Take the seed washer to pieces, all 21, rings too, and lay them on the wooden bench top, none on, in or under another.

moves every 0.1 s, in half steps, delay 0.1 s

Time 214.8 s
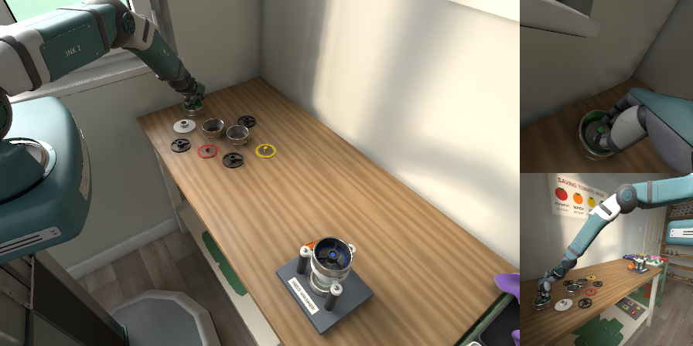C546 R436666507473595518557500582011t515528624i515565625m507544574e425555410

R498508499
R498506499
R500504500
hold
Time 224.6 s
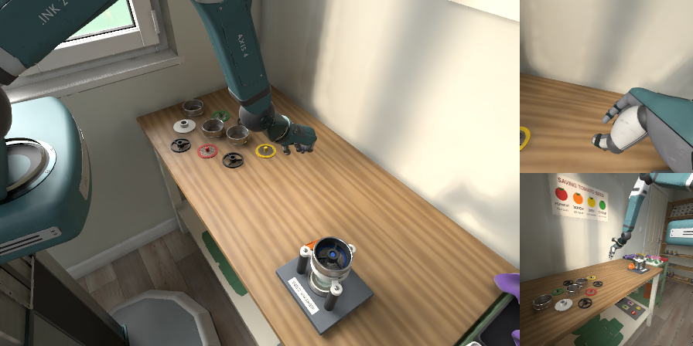C546 R527635403497594533599499511014t515527624i515567625m506543574e472505363

R537480406499520502500
R533482406498520499500
R531484405498520499500
R527486403500520500500
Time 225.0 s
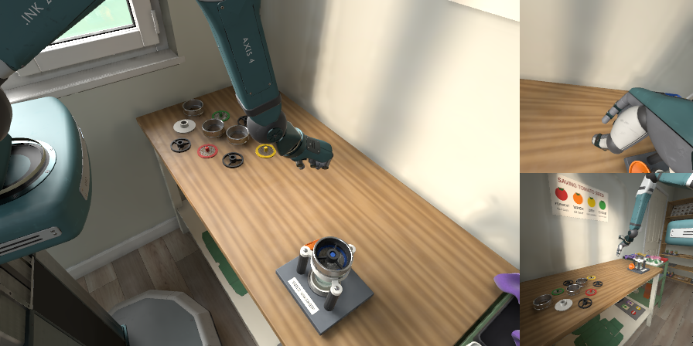C546 R534631384501594533600500496014t515527624i515567625m506543574e474501353

R521486402500520500500
R515488401500520500500
R509494400500520500500
R507496399500520500500
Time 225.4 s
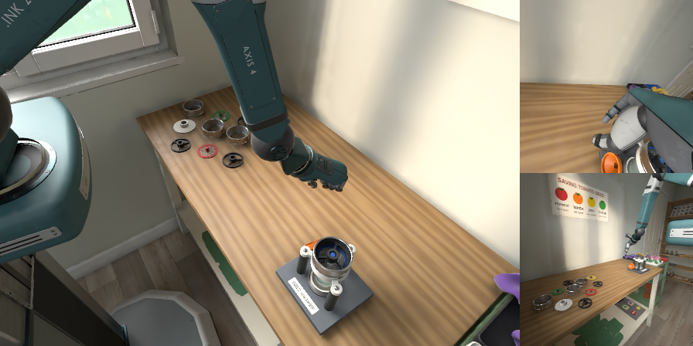C546 R539628365506594533598500482014t515527624i515567625m506543574e475498342

R503496397500520500500
R503496394499522502500
R502498396499522502500
R501502405500520500500
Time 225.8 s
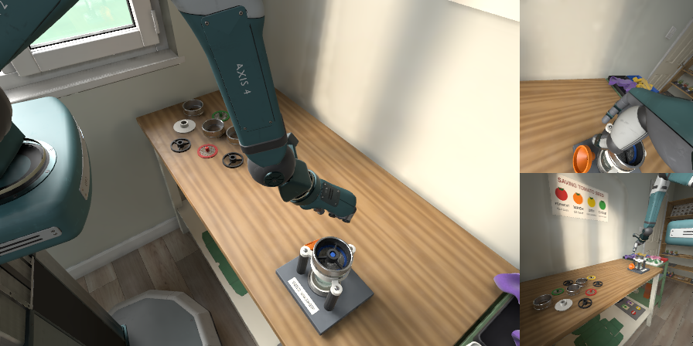C546 R539627344511594531594500467014t515527624i515567625m506543574e476496332

R502516426498514499500
R500528450498510499500
R501532473
R500526488
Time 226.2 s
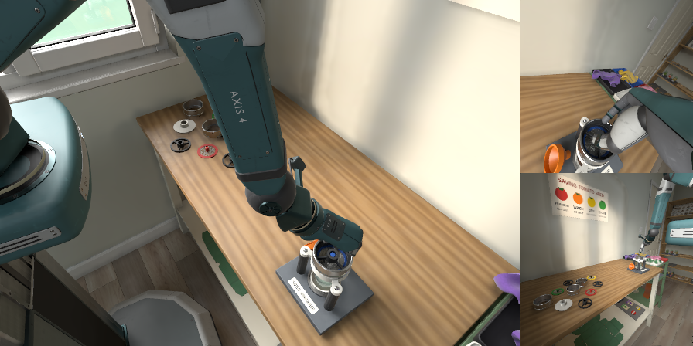C546 R540630329514594530590500457014t515527624i515567625m506543574e477498324

R497516496
hold
hold
hold
